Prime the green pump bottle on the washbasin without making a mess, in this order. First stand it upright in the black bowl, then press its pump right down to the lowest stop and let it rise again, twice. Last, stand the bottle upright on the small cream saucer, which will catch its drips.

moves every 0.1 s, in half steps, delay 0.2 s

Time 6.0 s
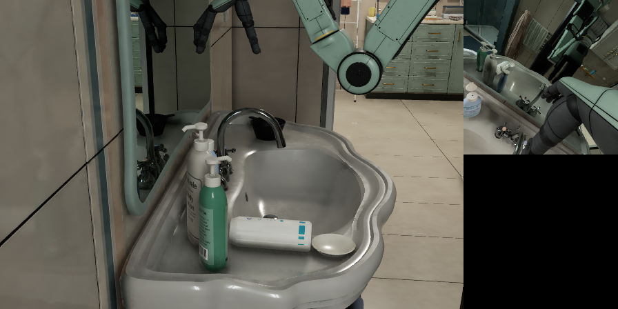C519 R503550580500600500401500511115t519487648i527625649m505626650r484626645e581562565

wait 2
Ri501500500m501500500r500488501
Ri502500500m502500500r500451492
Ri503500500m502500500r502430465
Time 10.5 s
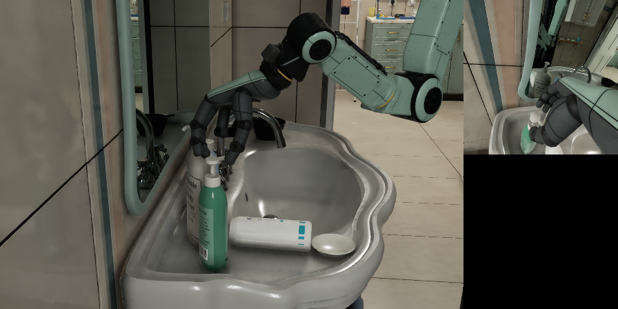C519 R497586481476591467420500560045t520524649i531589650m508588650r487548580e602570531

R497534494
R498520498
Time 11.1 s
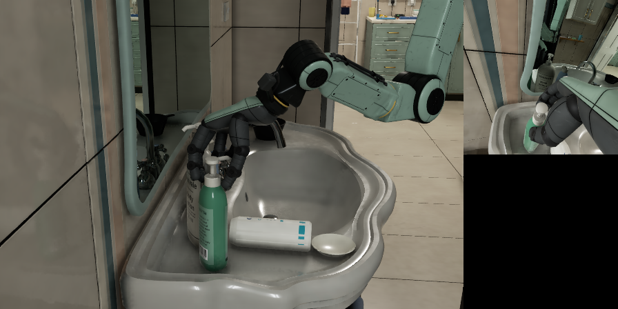C519 R496595480475591467420500560045t520524649i531589650m508588650r487548580e604570532

Rt500506500i500496500m500495500
Ri500496500m500495500
Rt500504500i500496500m500495500
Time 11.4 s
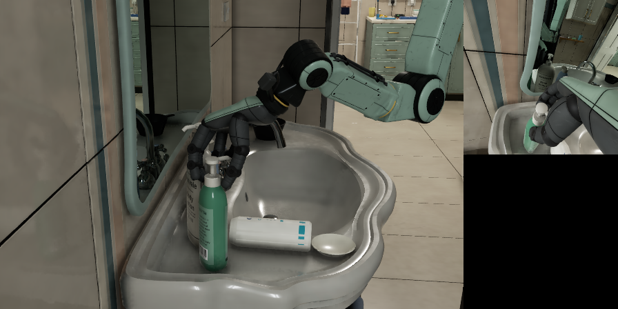C519 R496595480475591467420500560043t520525649i531588650m508588650r487548580e604570532

Rt500504500i500496500m500495500
Rt500504500i500496500m500495500
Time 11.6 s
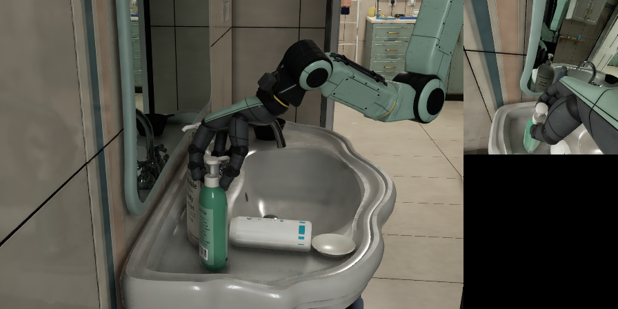C519 R496595480475591467420500560036t520529649i531585650m508584650r487548580e604570532

Rt499504500i500496500m500495500
Rt499504500i500496500m500495500
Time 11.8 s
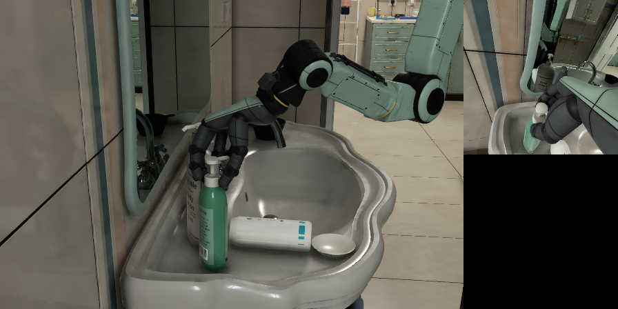C519 R496595480475591467420500560031t520532649i531582650m508580650r487548580e604570532

Rt500499500i500496500m501500500
Ri500496500
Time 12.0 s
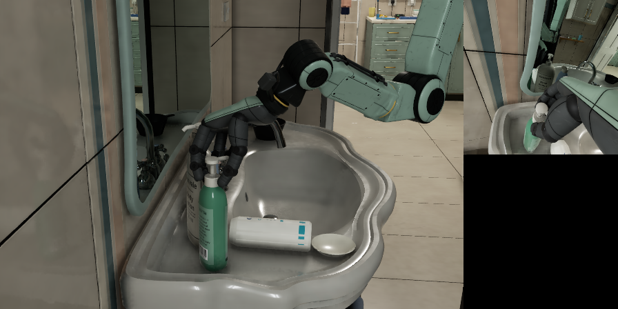C519 R496595480475591467420500560026t520533649i531580650m508578650r487548580e604570532

Ri500495500m500501499
Rt500506499i500499500m500497499
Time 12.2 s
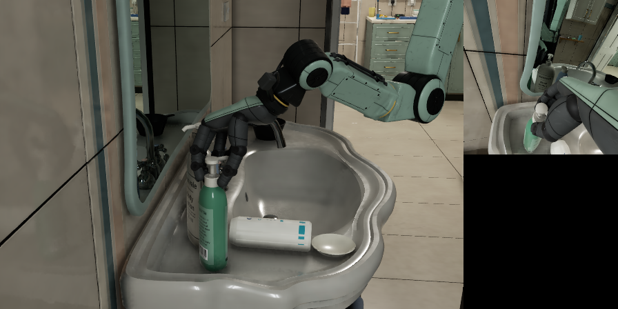C519 R496595480475591467420500560026t520533649i531577650m508578650r487548580e604570532

Rt500512497i499498499m499494498r500501497
Rt501514496i499497498m500494498r500500496
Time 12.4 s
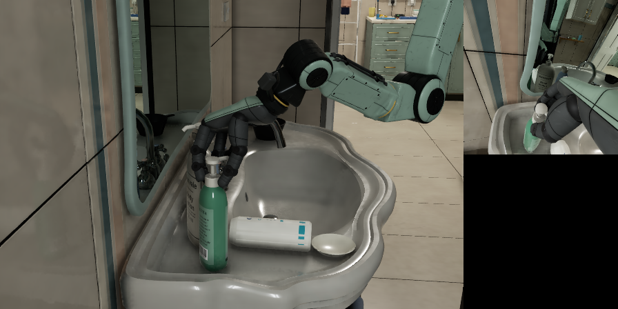C519 R496595480475591467420500560026t520532649i531575650m508578650r487548580e604570532

Rt501512497
Ri500495499r500500497
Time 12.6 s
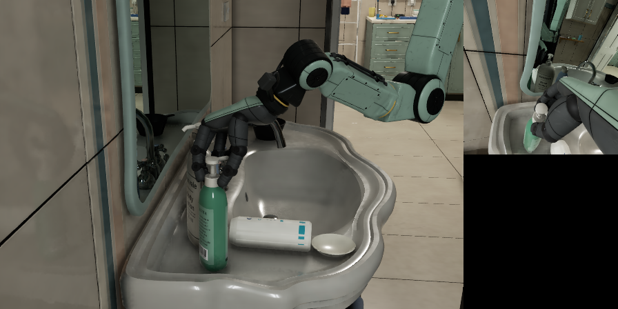C519 R496595480475591467420500560023t520534649i531576650m508577650r486548579e604570532

Rt501510498m499494498r500500497
R500498500r500500497
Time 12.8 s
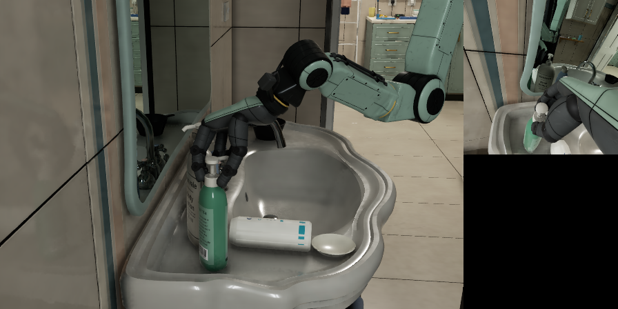C519 R496595480475591467420500560023t520535648i530576649m509577650r487548576e604570532

R500496500r500501497
R500486500r500501497
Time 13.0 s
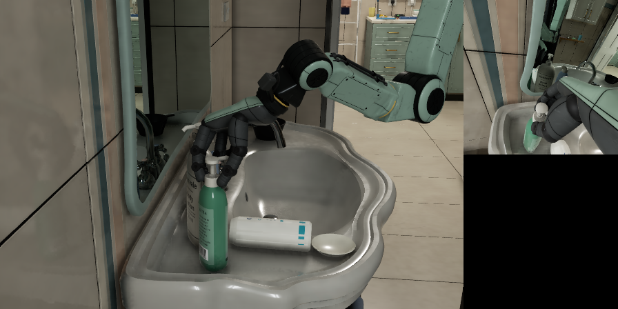C519 R496595480475591467420500560023t520535648i531576650m508577650r486549574e604570532

R500470500
R500452500t501512497i499495498m500494498r500501497
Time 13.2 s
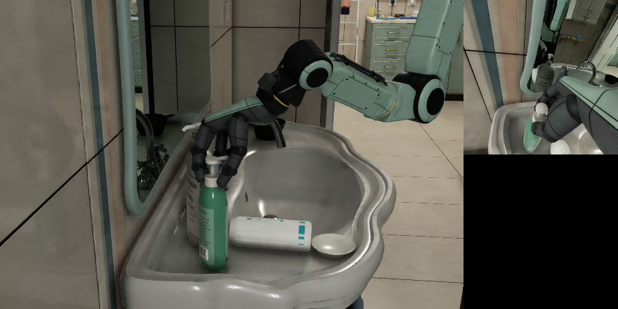C519 R496594480475591467420500560022t520535649i531576650m508577650r486549572e604570532

R502434500t501514497i499494498m500493498
R502434500t501515496i498493498r500501498
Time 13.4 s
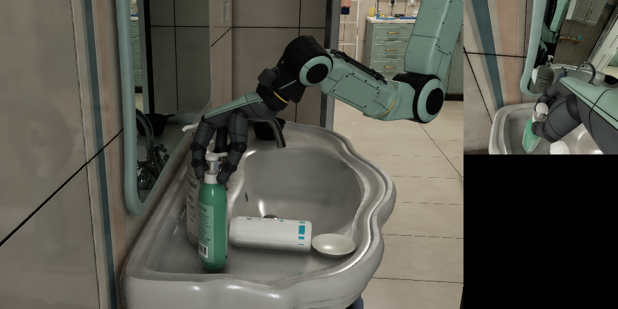C519 R496590479475591467420500560022t520535649i531576650m508577649r486549570e602569531

R500446500m500492497r500502498
R500466500
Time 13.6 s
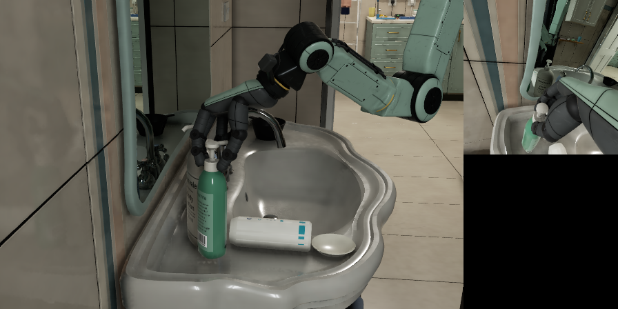C519 R497583479475591467420500560022t519536649i531576650m508577650r486550569e600569529

hold
R500496500
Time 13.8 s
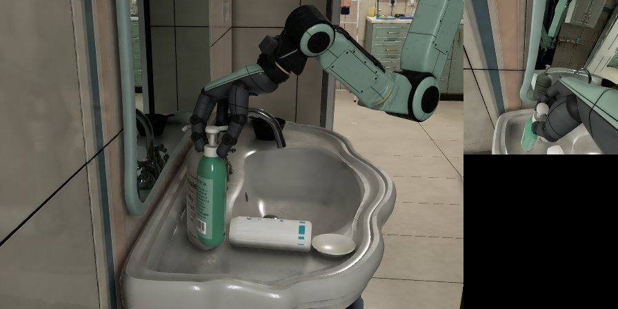C519 R497579479475591467420500560022t519536649i530576650m508577650r486551568e599568528

hold
hold
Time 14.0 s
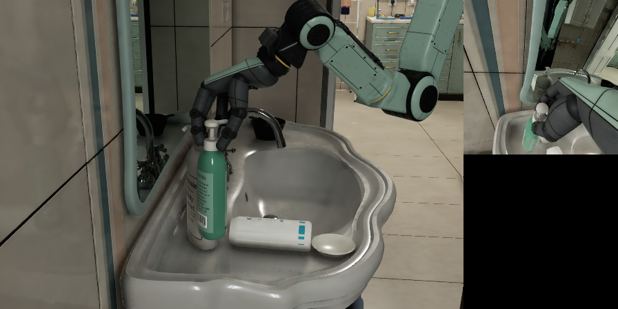C519 R496577479475591467420500560022t519536649i530576650m508577650r486552567e599568528

R513494507500496500500
R535488519500488500500
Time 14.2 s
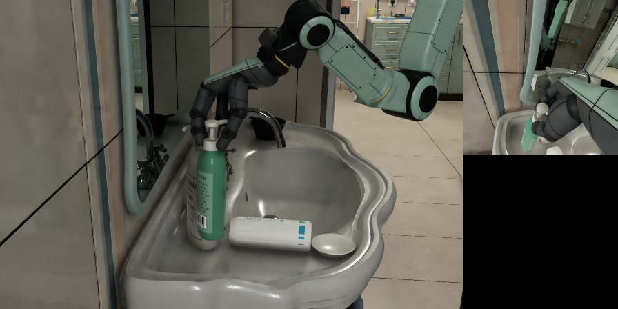C519 R496577479475591467420500560022t519536649i530576650m508577650r486552567e598568528

R555482535500482500500
R572478548500478500500
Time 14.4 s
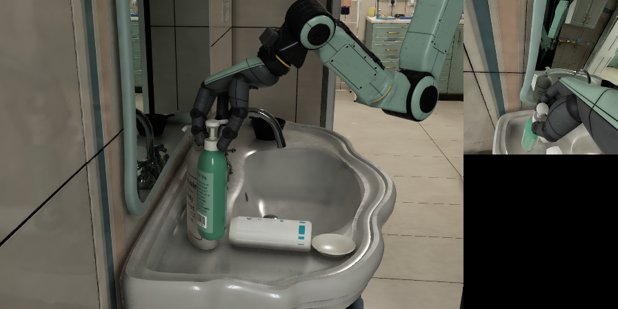C519 R498577480476591466418500558022t519536649i530576650m508577650r486552567e601569530

R575478564500476500500
R570484576500474500500
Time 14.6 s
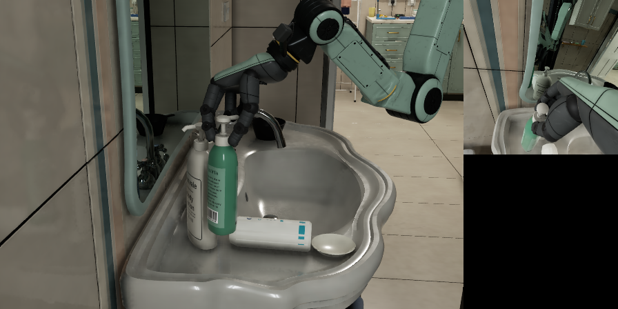C519 R505575485479591465414500551022t519536649i530576650m508577650r486552567e607571535

R561492585500476500500
R554498593500480498500
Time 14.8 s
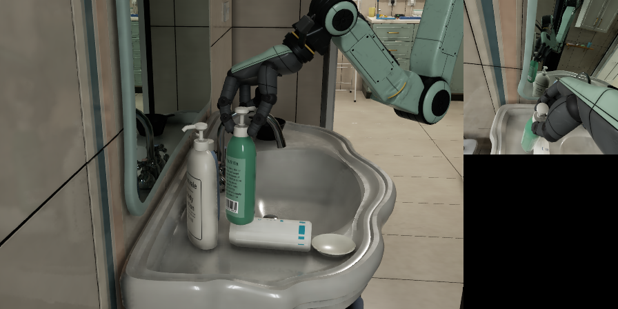C519 R512573490481591463411500545022t519536649i530576650m508577650r486552567e611573539

R549502592500482498500
R541504588500486500500
